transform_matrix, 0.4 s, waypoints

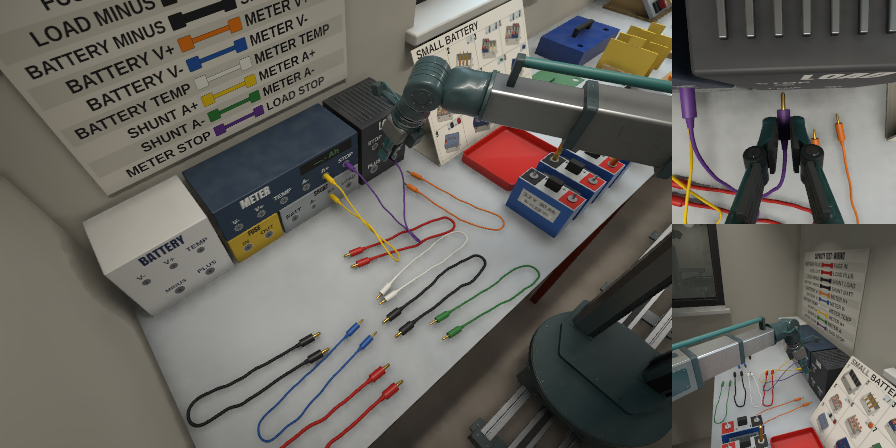R 389 -690 125, 0 -37 -93, -100 -1 0, 11. Base. Camera 850 -234 700, -33 -51 -80, -79 61 -6
matrix: 0.006 -1.000 0.005 0.389 -0.928 -0.007 -0.373 -0.690 0.373 -0.002 -0.928 0.125; gripper: 0.011
base: 0.000 0.000 0.000

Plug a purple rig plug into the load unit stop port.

matrix: 0.006 -1.000 0.005 0.388 -0.928 -0.007 -0.373 -0.703 0.373 -0.002 -0.928 0.125; gripper: 0.000
